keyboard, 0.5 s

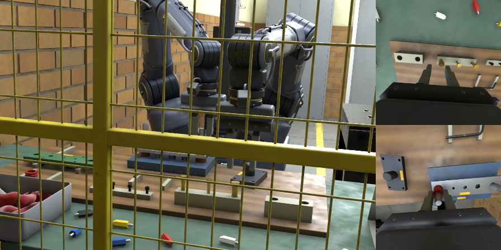R 47 281 1205, 0 100 0, -97 0 26, 26. L 119 261 922, -1 100 0, -97 -1 26, 34. Base. Camera 376, 1 20 98, 100 -4 0

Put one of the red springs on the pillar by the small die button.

R> f1 z12
